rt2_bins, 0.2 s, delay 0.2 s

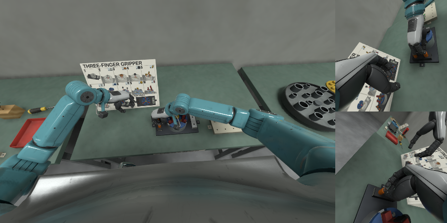R 379 18 82, -1 0 -100, 34 94 0, 5, tips 15 37 124, 24 59 125, 6 56 125. L 432 176 173, 0 0 -100, -71 71 0, 30, tips 15 -24 124, 24 -70 125, 6 -69 125. Base. Camera 96 -5 651, 53 -4 -85, -8 -100 0

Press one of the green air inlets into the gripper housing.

0 128 128 128 128 128 128 255 128 130 129 128 125 128 128 124 128 128 128 128 128 128 128 175 128 128 128 128 128 128 128 128 128 128 128 128
